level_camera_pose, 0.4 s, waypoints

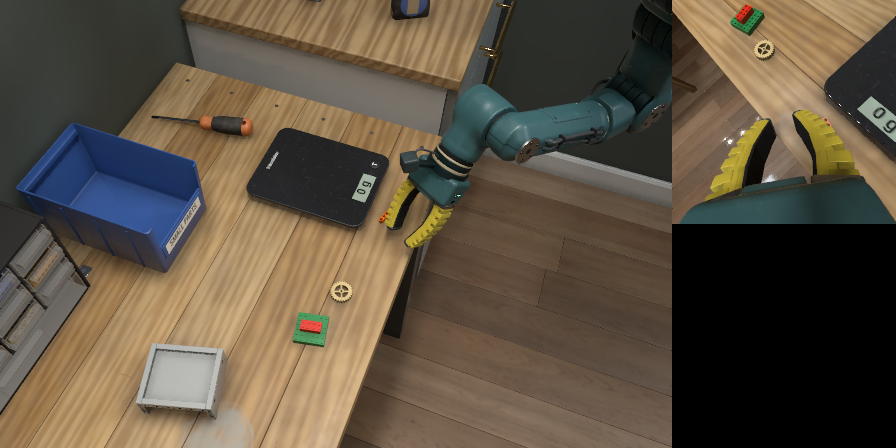R 110 844 558, -46 81 -37, -63 0 77, 27. Base. Camera 874, 0 83 56, 100 0 0
R528711389454581463437500577027 B500500500

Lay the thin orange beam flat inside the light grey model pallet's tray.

R527707402458581458429500571019
